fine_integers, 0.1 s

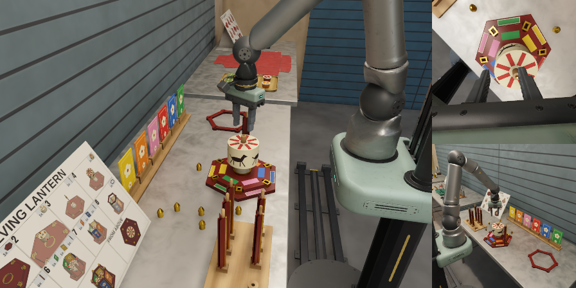R 423 52 1055, 0 0 -100, 86 -51 0, 43. Base. Camera 322 930 1514, 18 -84 -52, -98 -21 0
42263,5186,105458,27287,15556,7,4311,0,0,0

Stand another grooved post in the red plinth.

42035,11257,105658,29336,11224,6,4311,-2,-4,0
